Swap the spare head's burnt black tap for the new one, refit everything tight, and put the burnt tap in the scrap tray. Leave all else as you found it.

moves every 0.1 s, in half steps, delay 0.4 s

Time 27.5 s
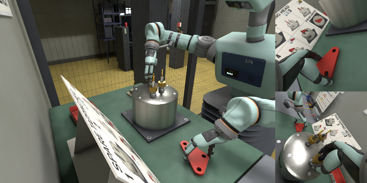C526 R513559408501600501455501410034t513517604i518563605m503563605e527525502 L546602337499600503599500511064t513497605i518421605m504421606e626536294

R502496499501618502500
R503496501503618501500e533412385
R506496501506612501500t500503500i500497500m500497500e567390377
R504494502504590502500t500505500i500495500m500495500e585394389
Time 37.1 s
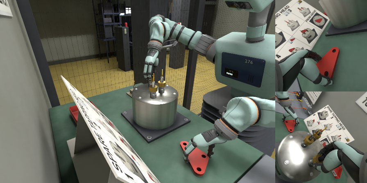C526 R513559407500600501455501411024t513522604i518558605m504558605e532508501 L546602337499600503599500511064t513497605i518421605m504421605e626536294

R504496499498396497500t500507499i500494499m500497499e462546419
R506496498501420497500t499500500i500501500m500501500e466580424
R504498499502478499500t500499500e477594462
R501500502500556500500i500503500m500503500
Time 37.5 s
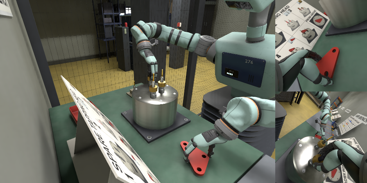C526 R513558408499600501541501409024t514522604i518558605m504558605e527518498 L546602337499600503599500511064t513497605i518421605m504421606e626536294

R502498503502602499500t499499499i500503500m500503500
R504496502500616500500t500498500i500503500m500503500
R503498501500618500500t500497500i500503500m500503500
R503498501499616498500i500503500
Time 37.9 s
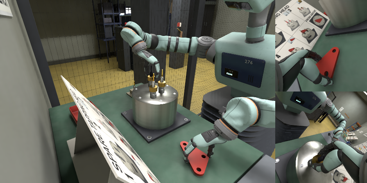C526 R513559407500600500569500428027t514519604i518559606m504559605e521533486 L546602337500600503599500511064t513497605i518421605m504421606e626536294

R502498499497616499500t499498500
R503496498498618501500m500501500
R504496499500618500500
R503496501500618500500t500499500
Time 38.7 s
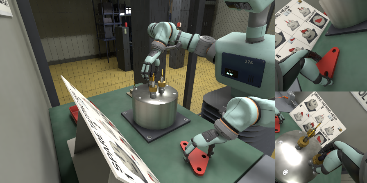C526 R513559407502600500416502446035t513516604i518564606m504564605e527519497 L546602337499600503599500511064t513497605i518421605m504421605e626537294

R504496502503592501500t500502500i500497500m500498500e555410400
R502494503503578501500t500504500i500494500m500495500e575406403
R502492503501560502500t500504500i500494500e574426416
R499492503499536503500t500504500i500496500m500495500e545464448
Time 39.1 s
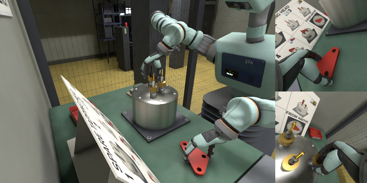C526 R513559407501600499404501528036t513515604i518563606m504564605e528504477 L546602337499600503599500511064t513497605i518421605m504421605e626537294

Rt500503500i500499499m500495500
Rt500503500m499500500
R502496503t500501500i499496499m500499499
R504496502501494502500t500507499i499492499m500497499
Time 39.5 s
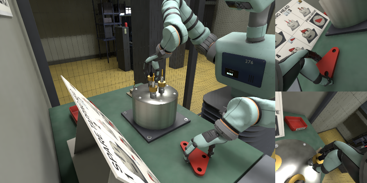C526 R513559407501600499431501573029t513519604i518560606m504560605e543485459 L546602337499600503599500511064t513497605i518421605m504421605e626536294

R502496503500456500500t501513497i499488498m500495499
R502498503499410498500t501514496m500495498
R502498503500388500500t500514496i500488497m500495498
R502498503500384500500
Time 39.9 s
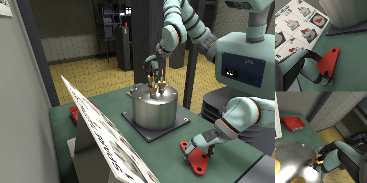C526 R513559407500600499433501574027t513519604i518559605m503559605e545483456 L546602337499600503599500511064t513497605i518421605m504421605e626536294

R504498502497382499500
R504498502497382499500
R502498503498384501500
R502498503500382500500
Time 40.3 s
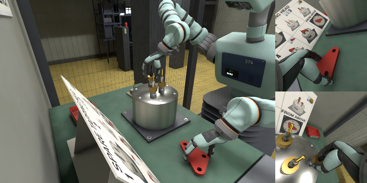C526 R513558407501600500403500526024t514521604i518558606m503557605e538488472 L546602337499600503599500511064t513497605i518421605m504421605e626536294

R502498503499382498500
R501498502497384499500
R501498502497384499500
R501498502499382498500
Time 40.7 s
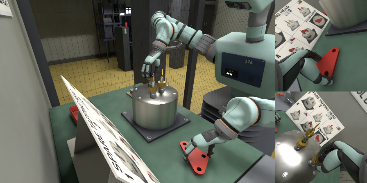C526 R513558407500600501427501432024t513522604i518558606m503558605e533504495 L546602337499600503599500511064t513497605i518421605m504421605e626536294

R500498500499382498500
R502496499498384497500t501511498i499491498
R504496499501406497500t500504499i500497499m500498499e464556423 Lt501466495
R504496499501440497500t499500500i500501500m500501500e468594435
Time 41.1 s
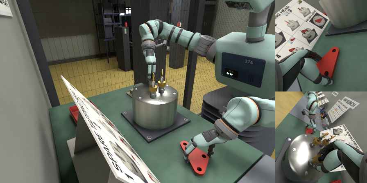C526 R513558408499600501507501400024t513522604i518558606m503558605e530514502 L546602337499600503599500511064t513497605i518421605m504421605e626536294

R503498501499508498500t499500500i500502500m500502500e484584484
R501500502500578500500t499500499i500503500m500503500e508534548
R504498502503610501500t499499499i500503500m500503500
R504498502500618500500t500497500i500504500m500504500
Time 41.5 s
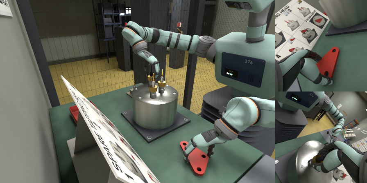C526 R513558407500600500574500433025t514520604i518557605m503557605e523525489 L546602337499600503599500511064t513497605i518421605m504421605e626536294

R503498501497618499500t500497500i500503500
R503498501499616498500i500503500
R503498501500616500500
R503498501500616500500t500499501i499500500
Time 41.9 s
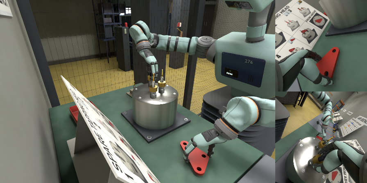C526 R513558408500600501525501403030t513519604i518561606m503561605e523533495 L546602337499600503599500511064t513497605i518421605m504421605e626536294

R502496499500618500500
R502496499501618502500i500499500
R502496499501618502500
R503496501502616503500
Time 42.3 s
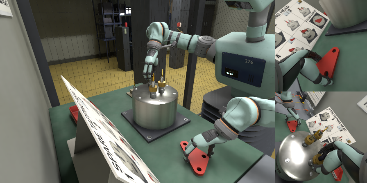C526 R513559408501600501440501420035t513516604i518564606m503563605e527524501 L546602337499600503599500511064t513497605i518421605m504421605e626536294

R503496501504608502500
R503494501504596502500e540418403
R502496503504586502500t500505500i500495500m501496501e566404402
R502494503503572501500t500506500i500494500e578410408
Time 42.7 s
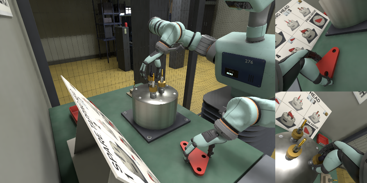C526 R513559407502600499401502486035t513515605i518564606m503563605e526511486 L546602337499600503599500511064t513497605i518421605m504421605e626536294

R499490503501552502500t500506499i500494499m500495500e567438428
R499492503499524503500t500506500i500499500m500494500e534474460
Rt500501499i499497499m500499499
Rt501507499i499493499m500498499
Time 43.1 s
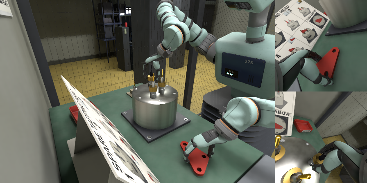C526 R514559407501600500418501557034t513516605i518562606m503562605e536492465 L546602337499600503599500511064t513497605i518421605m504421605e626537294

R501496504500482500500t501512497i499490498m500496498
R502496503500436500500i500492498
R502496503500398500500t501513497i500492498
R502496503500384500500t500514496i500490498m500496499
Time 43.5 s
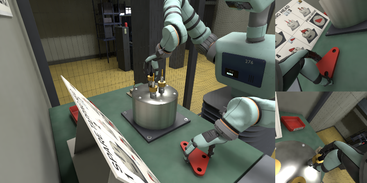C526 R513559407500600499433500574027t512520605i518560605m503559606e545483456 L546602337499600503599500511064t513497605i518421605m504421605e626536294

R502496503499384498500t500516495i499489497m500495498
R502498503497384499500t500517495i499488497m501494498
R502498503497382499500
R502496503497382499500
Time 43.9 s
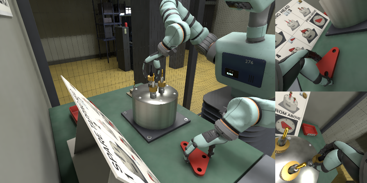C526 R513558407501600500404500528024t513522605i518558605m503558605e540486468 L546602337499600503599500511064t513497605i518421605m504421605e626536294

R502496503497384499500
R501496502498384501500
R501496502497382499500
R501498502499382498500
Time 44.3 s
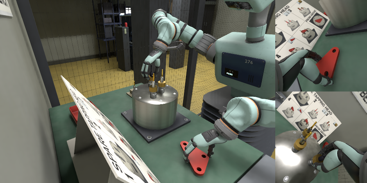C526 R513558407501600501418501442024t513522604i518558605m504558605e533501493 L546602337499600503599500511064t513497605i518421605m504421605e626536294

R500498500499384498500
R502496499499384498500
R503496498498392497500t500510497i500493498m500496499
R506496498501414497500t500502500i500499500m500499500e464572423
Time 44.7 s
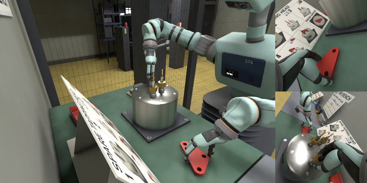C526 R513558408500600501483501401024t513522604i518558606m504558605e531513502 L546602337499600503599500511064t513497605i518421605m504421605e626536294

R504496499500464500500t500499500i500501500m500501500e471602450
R501498502500540500500i500503500m500503500
R504500502502596499500t499499500i500503500m500503500e513514559
R504496502499616498500t499498500i500503500m500503500
